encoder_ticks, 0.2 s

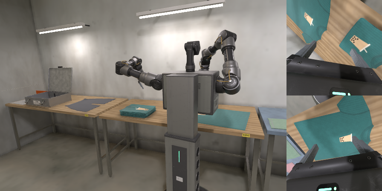R joints 147 -7 -133 101 -29 47 -157, 456 2 339, 0 0 -100, 0 100 0, 110. L joints 22 108 -9 104 -76 38 134, 376 552 326, 28 -38 -88, -37 81 -46, 110. Torso joints 730. Base. Camera -1199 -413 646, 82 53 -23, 54 -84 -6
3719,1965,539,3196,1720,2583,258,110,2302,3276,1942,3227,1185,2478,3576,110,730,0,0,2048

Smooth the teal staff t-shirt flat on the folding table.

3719,1964,539,3195,1719,2583,258,110,2428,3199,1812,3251,1204,2466,3557,110,731,0,0,2048
